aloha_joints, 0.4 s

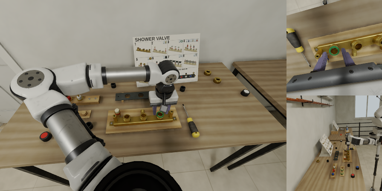R joints -47 104 86 130 77 84 96, 581 -122 87, 0 0 -100, 0 100 0, 46. Torso joints 591. Base. Head -6 47. Camera 250 -8 562, 68 -7 -73, -10 -100 0
[-0.817, 1.810, 1.500, 2.275, 1.343, 1.468, 1.682, 0.42, 0.591, 0.000, 0.000, 0.000, -0.099, 0.819]

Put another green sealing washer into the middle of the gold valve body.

[-0.992, 1.826, 1.386, 2.259, 1.259, 1.549, 1.818, 0.42, 0.591, 0.000, 0.000, 0.000, -0.100, 0.819]
